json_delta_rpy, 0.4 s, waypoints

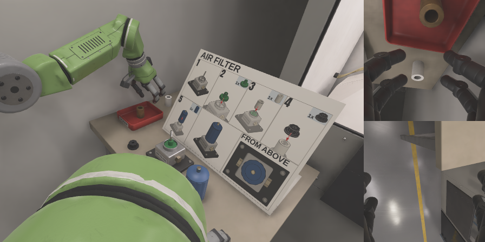R 441 -117 998, 34 8 -94, 92 21 34, 126, tips 18 -74 147, 18 74 147, -18 74 147, -18 -74 147. L 582 477 964, 35 20 -92, -48 88 0, 46, tips 19 31 146, 18 -31 147, -18 -31 147, -18 31 147. Base. Camera 360 -178 1338, 40 71 -58, 90 -43 8

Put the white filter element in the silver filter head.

{"right": {"position": {"x": 0.2, "y": 0.6, "z": -0.1}, "thumb": {"thumb_x": 0.0, "thumb_y": 0.1, "thumb_z": 0.0}, "index": {"index_x": 0.0, "index_y": -0.1, "index_z": 0.0}, "middle": {"middle_x": 0.0, "middle_y": -0.1, "middle_z": 0.0}, "ring": {"ring_x": 0.0, "ring_y": 0.1, "ring_z": 0.0}}, "left": {"position": {"x": 87.9, "y": 33.8, "z": -15.4}, "rotation": {"roll": 1.6, "pitch": -2.3, "yaw": -1.1}, "thumb": {"thumb_x": 0.0, "thumb_y": -0.3, "thumb_z": -0.1}, "index": {"index_x": 0.0, "index_y": 1.4, "index_z": 0.0}, "middle": {"middle_x": 0.0, "middle_y": 0.7, "middle_z": -0.6}, "ring": {"ring_x": 0.0, "ring_y": -0.7, "ring_z": -0.6}}, "base": {"forward": -0.1, "left": 0.0, "turn_left": 0.0}}
